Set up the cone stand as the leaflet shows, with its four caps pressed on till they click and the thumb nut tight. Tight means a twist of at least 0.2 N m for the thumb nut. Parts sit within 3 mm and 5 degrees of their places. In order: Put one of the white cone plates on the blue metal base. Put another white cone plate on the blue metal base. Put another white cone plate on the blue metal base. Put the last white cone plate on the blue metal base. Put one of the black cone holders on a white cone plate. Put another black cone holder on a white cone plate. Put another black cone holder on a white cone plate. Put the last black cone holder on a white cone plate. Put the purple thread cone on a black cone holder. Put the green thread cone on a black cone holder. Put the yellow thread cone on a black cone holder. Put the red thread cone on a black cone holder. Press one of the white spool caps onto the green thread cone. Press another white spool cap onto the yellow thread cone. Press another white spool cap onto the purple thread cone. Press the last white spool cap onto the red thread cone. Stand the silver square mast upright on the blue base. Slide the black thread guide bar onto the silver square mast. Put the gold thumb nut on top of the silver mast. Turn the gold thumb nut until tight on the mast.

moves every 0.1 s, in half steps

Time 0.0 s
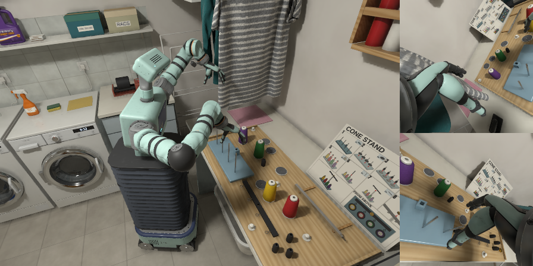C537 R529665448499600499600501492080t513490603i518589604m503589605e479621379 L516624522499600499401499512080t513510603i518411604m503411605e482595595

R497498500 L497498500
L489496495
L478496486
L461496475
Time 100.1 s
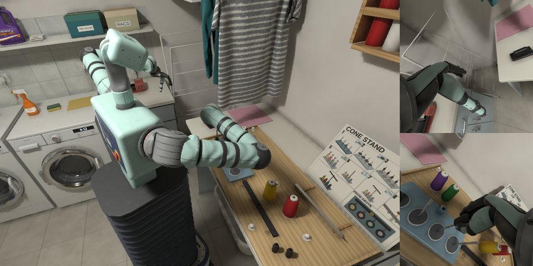C537 R527669458500600499595500531016t513523604i520551606m506552605e544632387 L442646564500600498442499419080t513510603i518411604m503410605e359579524

hold
R500498497
hold
R500498497
hold
R501500496
R501502496
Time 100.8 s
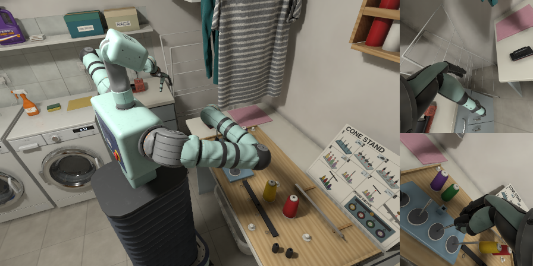C537 R527670458500600499595500531016t513523604i520551606m506552605e544633386 L442646564500600498442499419080t513510603i518411604m503410605e359579524

R500504497
R500510497
R500516497
R500526497503500500500
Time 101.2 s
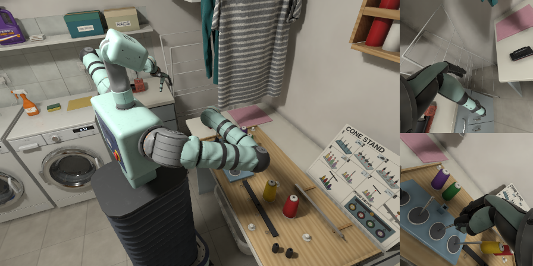C537 R527673458500600500595500531016t513523604i520551606m506552605e543635386 L442646564500600498442499419080t513510603i518411604m503410605e359579524

R500536497508500503500
R499538494518500506500
R500538493530500509500
R501538491533500512500
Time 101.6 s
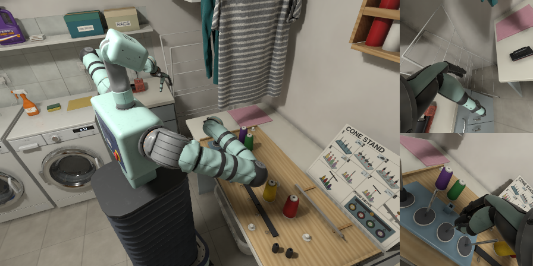C537 R527682458494599515595501531015t513523604i520551606m506552605e540644377 L442646564500600498442499419080t513510603i518411604m503410605e359579524

R501536491535500510500
R501538491535500510500
R501544491532500510500
R502554494520500507500
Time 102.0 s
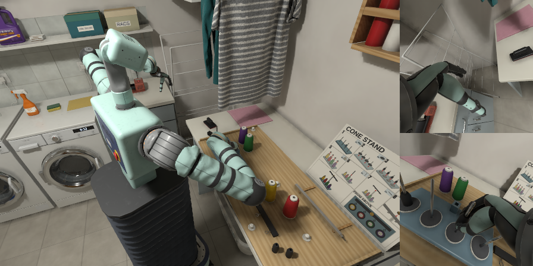C537 R527692458487592537595501531016t514523604i520551606m506552605e536649363 L442646564500600498442499419080t513510603i518411604m503410605e359579524

R502558497509500501500
R501548498
R500532497
R500514497
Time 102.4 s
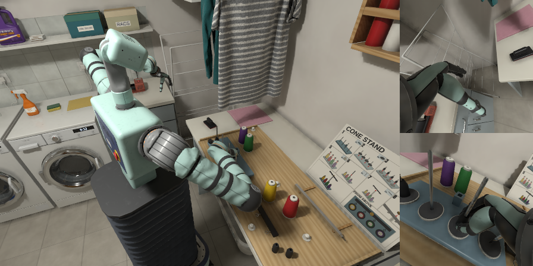C537 R527701458487591539595500531016t514523605i520551606m506551605e533654361 L442646564500600498442499419080t513510603i518411604m503410605e359579525

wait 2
Rt499506498i500498499m500498499
Rt500502500i500499500m500499500
Rt500499500i500501500m500501500
Rt500499500i500501500m500501500
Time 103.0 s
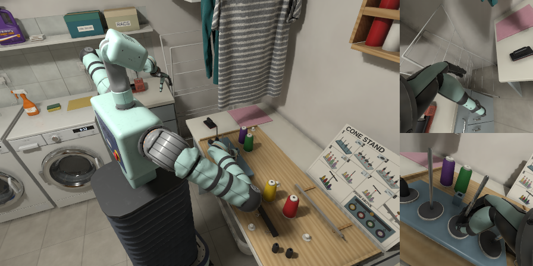C537 R527701458487591540595500531017t514522605i520551606m506552605e532654361 L442646564500600498442499419080t513510603i518411604m503410605e359579525

Rt500498500i500502500m500502500
Rt500498500i500503500m500503500
Rt500495500i500507500m500506500
Rt499494500i500511500m500509501
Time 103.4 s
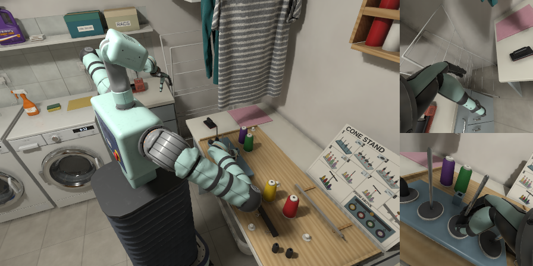C537 R527701458487591540595500531023t514519605i520555606m506556605e532654361 L442646564500600498442499419080t513510603i518411604m503410605e359579524

Rt499496500i500509500
hold
hold
hold
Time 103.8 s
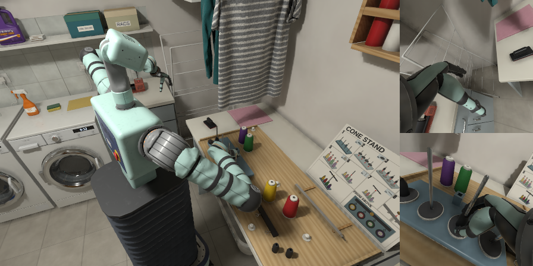C537 R527701458487591540595500531035t513515605i520564606m506563606e532654361 L442646564500600498442499419080t513510603i518411604m503410605e359579524

R500494497
R500472497
R498448496e516480502
R497434498e521472505
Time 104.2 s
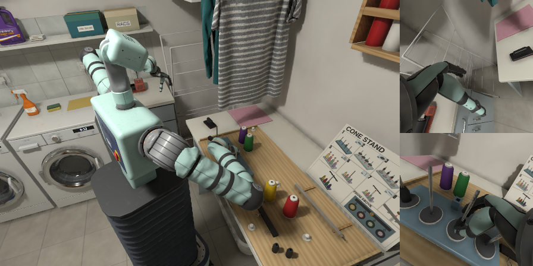C537 R527696458487591540595500531035t513515605i520564606m506563606e534652361 L442646564500600498442499419080t513510603i518411604m503410605e359579524

R498428499
R500424500
R500420497
R503410492e525454506
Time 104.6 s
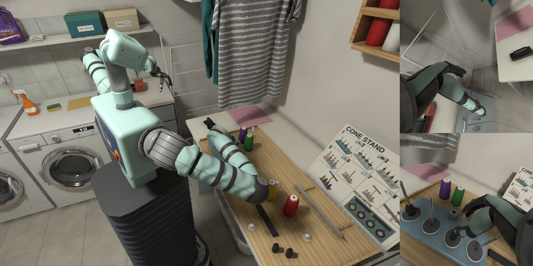C537 R527677458487591540595500531035t513515605i520564606m506563606e538646362 L442646564500600498442499419080t513510603i518411604m503410605e359579524

R507404483e528442498
R520412462497496500500
R534428443494492498500
R546456425493492495500
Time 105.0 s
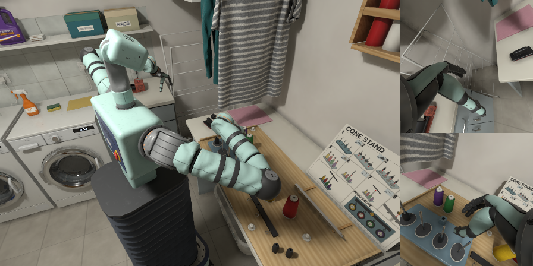C537 R531661450487592537594500534035t513515605i520564606m506563606e543631355 L442646564500600498442499419080t513510603i518411604m503410605e359579524

R556486415493490495500
R556508412492488494500
R552520414492488494500
R548528416492488494500
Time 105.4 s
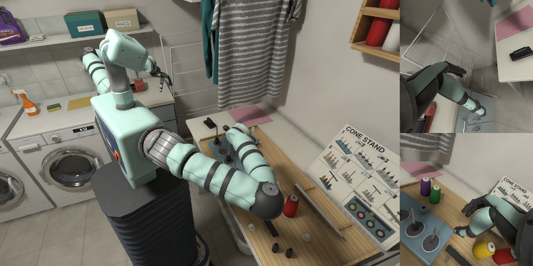C537 R545663429488595530590498543035t513515605i520564606m506563606e536618332 L442646564500600498442499419080t513510603i518411604m503410605e359579524

R546530415490488493500
R543530413489488495500
R541532411489488495500
R540532410490486493500
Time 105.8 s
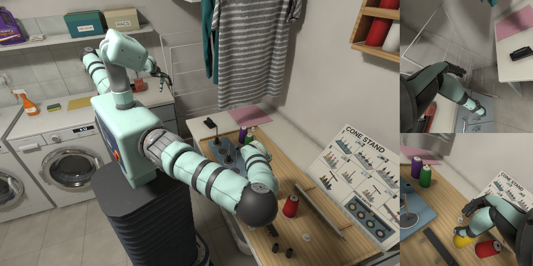C537 R554671409490597522586497552035t513515605i520564606m506563606e526604320 L442646564500600498442499419080t513510603i518411604m503410605e359579525

R538534406490486493500
R534534404490488493500
R531534404491488496500
R525534403489486495500
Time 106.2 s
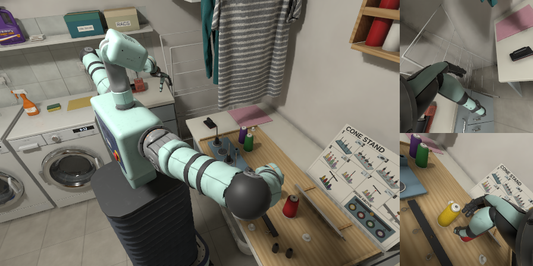C537 R562679387493599513579498561035t513515605i520564606m506563606e520591317 L442646564500600498442499419080t513510603i518411604m503410605e359579525

R518532402490486493500
R513532403490488493500
R513532403490490493500
R511532402492490494500
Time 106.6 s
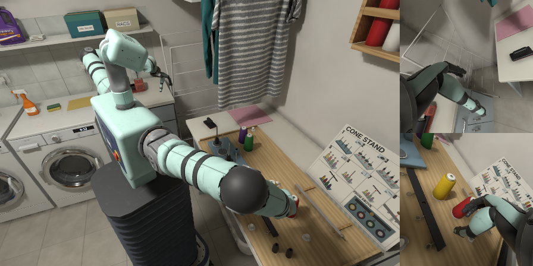C537 R566687365497600506573498568035t513515605i520564606m506563606e518587317 L442646564500600498442499419080t513510603i518411604m503410605e359579525

R511532402491490496500
R510528407491490496500
R507526411493492495500
R505520427495494497500
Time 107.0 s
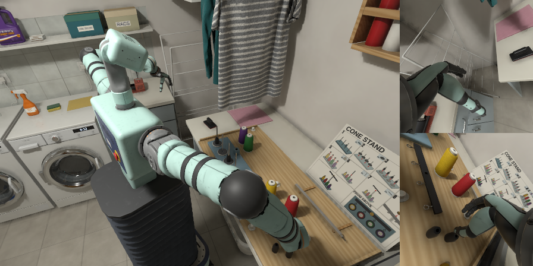C537 R568694344500600501568500573035t513515605i520564606m506563606e517588316 L442646564500600499442499419080t513510603i518411604m503410605e359579525

R504514446497496498500
R501506471
hold
hold
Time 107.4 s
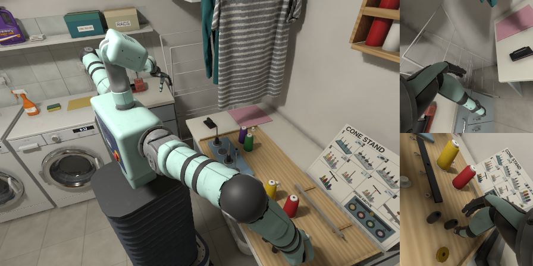C537 R568696339500600500567500574035t513515605i520564606m506563606e517590315 L442646564500600499442499419080t513510603i518411604m503410605e359579525

R499496502
R499500502
R498514499
R500530500
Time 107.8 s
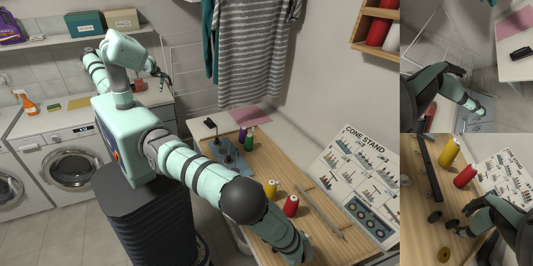C537 R568698339500600500567500574035t513515605i520564606m506563606e517592315 L442646564500600499442499419080t513510603i518411604m503410605e359579525

R500542500
R500544503
R500536503
R499524502
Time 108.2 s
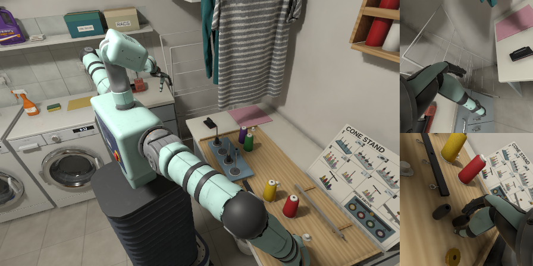C537 R569707339500600500567500574035t513515605i520564606m506563606e518601313 L442646564500600499442499419080t513510603i518411604m503410605e359579525

R497510500
hold
hold
hold
R500498500
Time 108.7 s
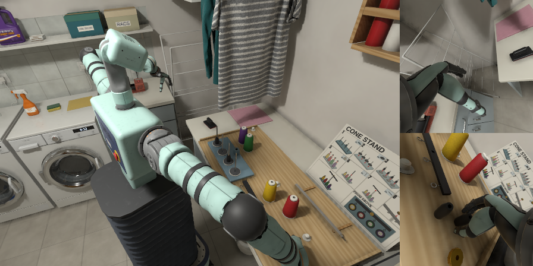C537 R568708339501600500567500574035t513515605i520564606m506563606e518603313 L442646564500600499442499419080t513510603i518411604m503410605e359579525

Rt500504500i500496500m500496500
Rt500507500i500494500m500494500
Ri500494500
Rt500505500i500494500m500494500
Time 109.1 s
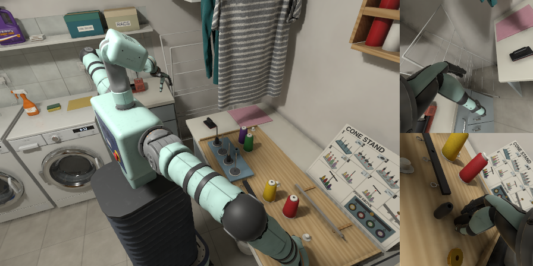C537 R569709339501600500567500574025t513520605i520559606m506558606e518603313 L442646564500600499442499419080t513510603i518411604m503410605e359579525

Rt500505500i500494500m500494500
Ri500494500m500494500
Rt499505500i500494500m500494500
Rt500503499i499498499m499498499
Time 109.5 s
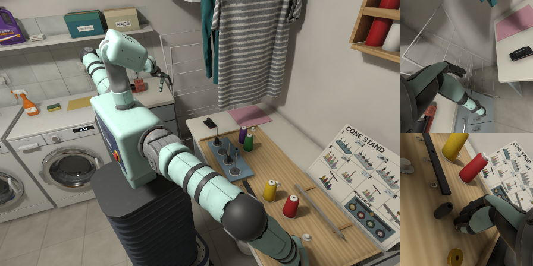C537 R569708339501600500567500574017t513523605i521552606m506552606e518603313 L442646564500600499442499419080t513510603i518411604m503410605e359579525

Rt500507498i499497499m499497498
Rt501511497i499496498m499496497
Rt501510497m500496498
Ri499495499
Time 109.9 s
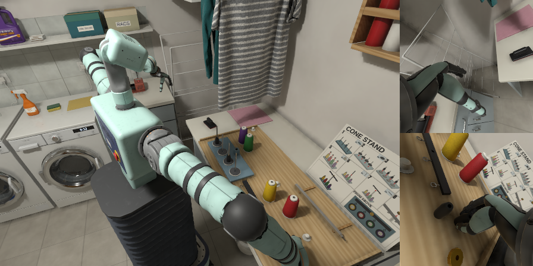C537 R569709339500600500567500574016t513524605i520553605m505552605e518603313 L442646564500600499442499419080t513510603i518411604m503410605e359579525

Rm500496499
hold
hold
hold
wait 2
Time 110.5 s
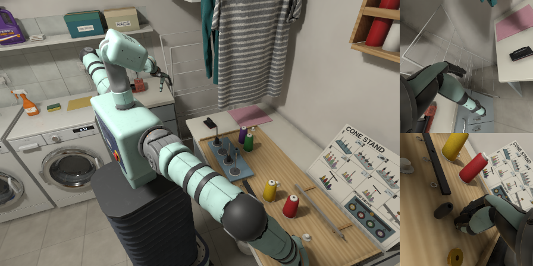C537 R569709339501600500567500574016t513524604i520553606m505552606e518603313 L442646564500600499442499419080t513510603i518411604m503410605e359579525

R499496502
hold
hold
hold
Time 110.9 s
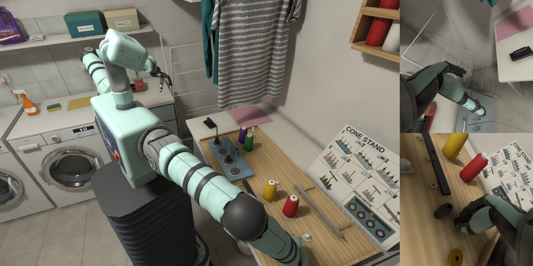C537 R569708339501600500567500574016t513524604i520553606m505552606e518603313 L442646564500600499442499419080t513510603i518411604m503410605e359579525

R497486500
R496468502
R495442511
R490422520
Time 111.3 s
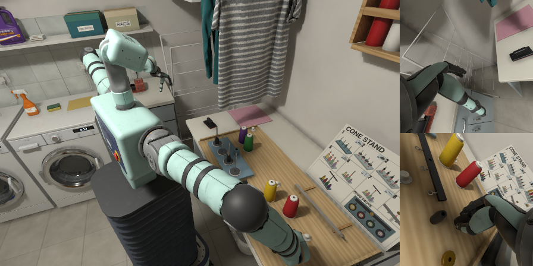C537 R568700341501600499567500574016t513524604i520553606m505552606e518596314 L442646564500600499442499419080t513510603i518411604m503410605e359579525

R485414538
R478416558
R472428571
R467440580
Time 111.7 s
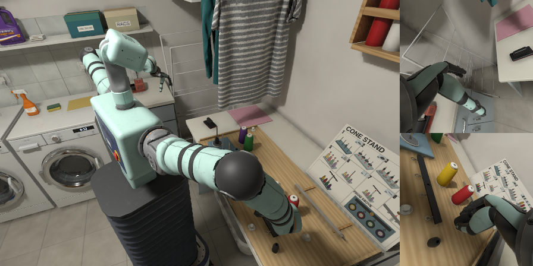C537 R563683354501600499567500574016t513524604i520553606m505552606e515579319 L442646564500600499442499419080t513510603i518411604m503410605e359579525

R466450589
R462460591
R460470594
R460474597
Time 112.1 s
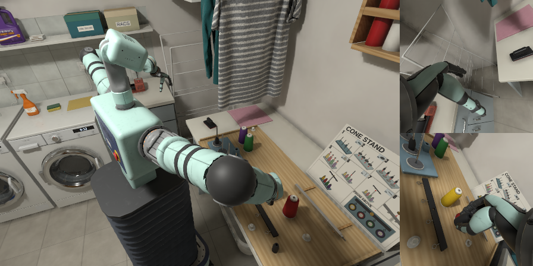C537 R555675375501600499567500574016t513524604i520553606m505552606e511578316 L442646564500600499442499419080t513510603i518411604m503410605e359579525

R463476599
R463478599
R463480599t500508498i499494498
R463480599
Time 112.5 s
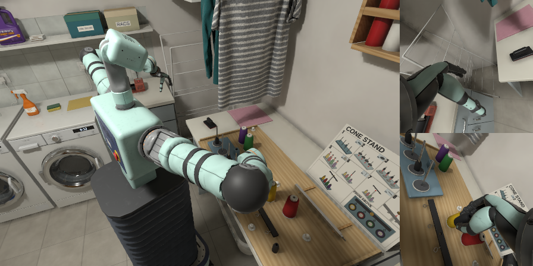C537 R548671394500600499567500574015t513524604i520553606m505552606e518586318 L442646564500600499442499419080t513510603i518411604m503410605e359579525

R465478600
R466480599
R465484598
R461486595
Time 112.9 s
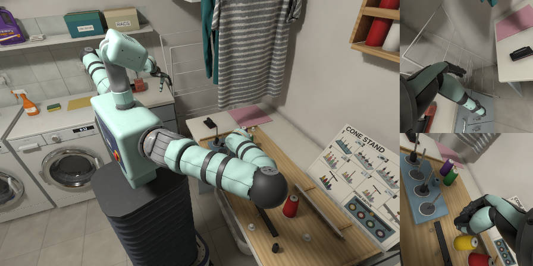C537 R540667420500600499567500574015t512524604i520552606m505552606e534601329 L442646564500600499442499419080t513510603i518411604m503410605e359579525

R461488595
R464492592
R473504569
R483512542
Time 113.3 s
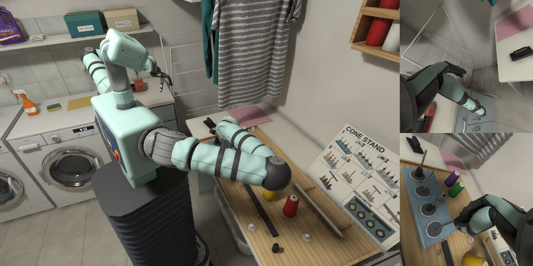C537 R533668438500600499567501574015t512524604i520552606m505552606e545613349 L442646565500600498442499419080t513510603i518411604m503410605e359579525

R491508516
R497502500
hold
hold
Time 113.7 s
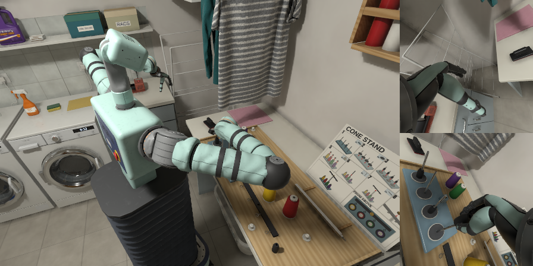C537 R533669439501600500567500574015t512524604i520552606m505552606e545615352 L442646564500600499442499419080t513510603i518411604m503410605e359579524

hold
hold
R500498497
hold
hold
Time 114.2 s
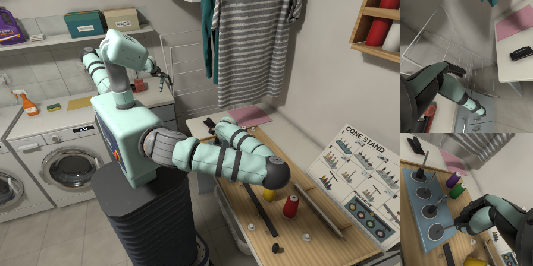C537 R533669439500600500567500574015t512524604i520552606m505552606e545615352 L442646564500600498442499419080t513510603i518411604m503410605e359579524

R502500494
R502502494
R501500496
hold
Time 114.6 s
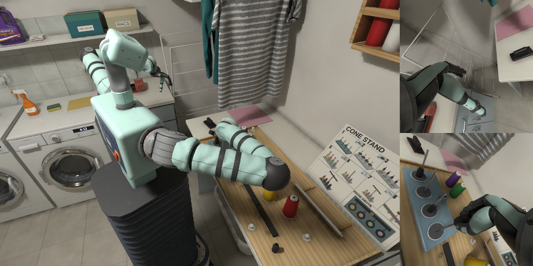C537 R533669438501600500567500574015t512524604i520552606m505552606e545616351 L442646564500600498442499419080t513510603i518411604m503410605e359579524

hold
R500498497
R498500496
R498502496
R500504497
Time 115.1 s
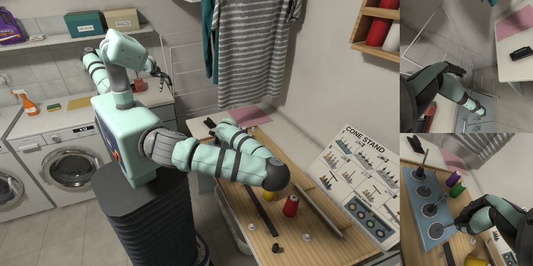C537 R533670438501600500567500574015t512524604i520552606m505552606e545616351 L442646564500600498442499419080t513510603i518411604m503410605e359579524

R500508497
R500514497
R500526500500500503500
R500536500505500506500
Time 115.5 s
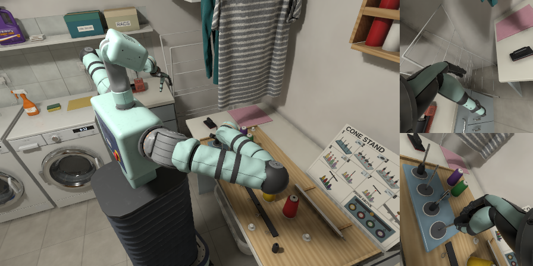C537 R533675438499600500567501574015t512524604i520552606m505552605e545619351 L442646564500600498442499419080t513510603i518411604m503410605e359579524

R500540497512500514500
R502540494521500522500e484512461
R505538493524500525500
R505534493524500525500
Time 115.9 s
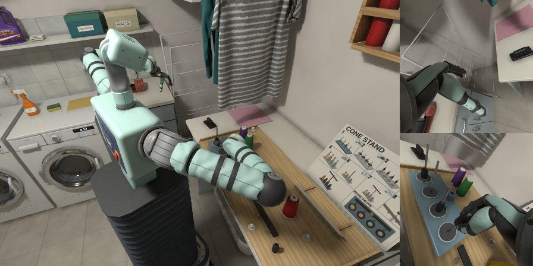C537 R533683438485598513567501574015t512524604i520552605m505551605e541622344 L442646564500600498442499419080t513510603i518411604m503410605e359579524

R502538494525500527500
R502546494523500524500
R500552497514500515500
R498556499
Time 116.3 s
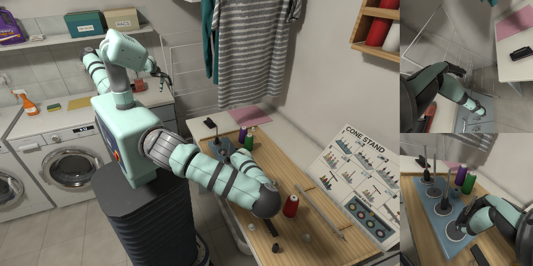C537 R533695438469591527567501575016t512524604i520552606m505551605e538628339 L442646564500600498442499419080t513510603i518411604m503410605e359579525

R497546500502500501500
R497532500
R498516499t503509498i499494498m500497499
hold
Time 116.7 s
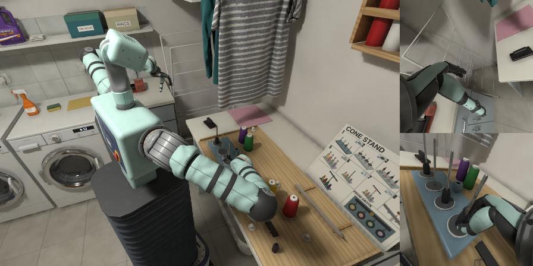C537 R533701438469591527567501575016t512524604i520552606m505551605e536634340 L442646564500600499442499419080t513510603i518411604m503410605e359579524

hold
Rt501507499i499496499
Rt500502500i500499500m500499500
Rt499500500i500501500m500501500
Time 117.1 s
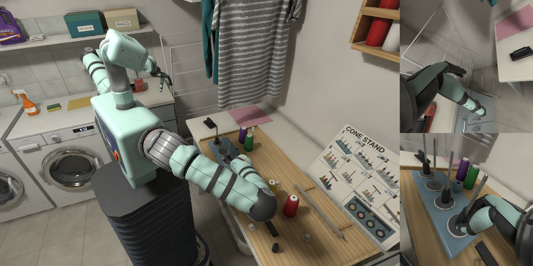C537 R533701438469591527567501575017t512523605i520552606m505551605e536634340 L442646564500600498442499419080t513510603i518411604m503410605e359579525

Rt500499500i500501500m500502500
Rt500498500i500502500m500503500
Rt500498500i500503500m500503500
Rt500495500i500507500m500507500
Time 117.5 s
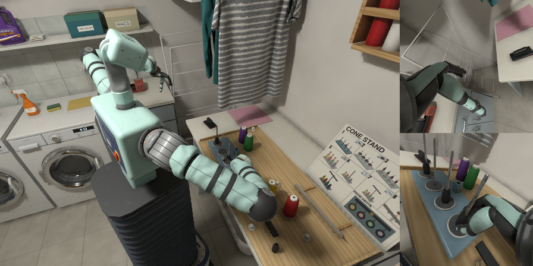C537 R533702438469591527567501575022t512520605i520555606m505555605e536634340 L442646564500600498442499419080t513510603i518411604m503410605e359579525

Rt500493500i500509500m500509500
Rt501496500
hold
hold
R498498499
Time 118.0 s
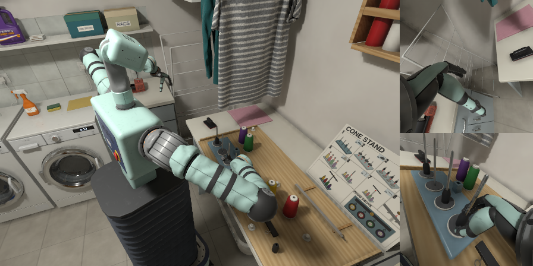C537 R533701438469591527567501575035t513516605i520563606m505563605e536634340 L442646564500600498442499419080t513510603i518411604m503410605e359579524

R498494499
R498474499
R498454499
R498438499
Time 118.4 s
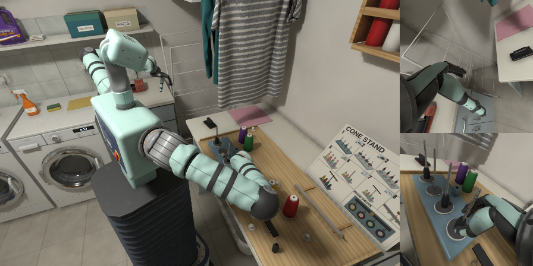C537 R533695438469591527567501574035t513516605i520563606m505563605e537631339 L442646564500600498442499419080t513510603i518411604m503410605e359579524

R500430500
R500426500
R501426496
R503420490500502500500
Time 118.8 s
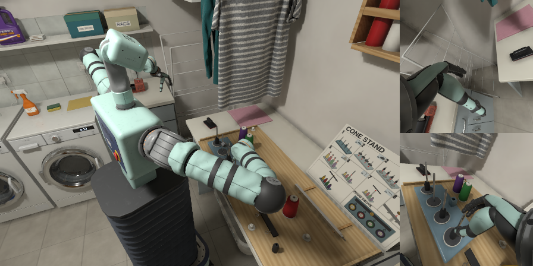C537 R534679438469591527567500574035t513516605i520563606m505563605e539620338 L442646564500600498442499419080t513510603i518411604m503410605e359579524

R508414479498504499500
R519424460497506498500
R530444438492512497500
R539472422491516496500
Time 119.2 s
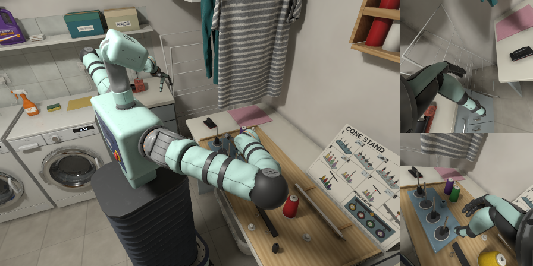C537 R538665429473593526571501570035t513516605i520563606m505563605e534604330 L442646564500600498442499419080t513510603i518411604m503410605e359579524

R545498417491516496500
R546518415489518495500
R545530417487520493500
R542532417487520493500
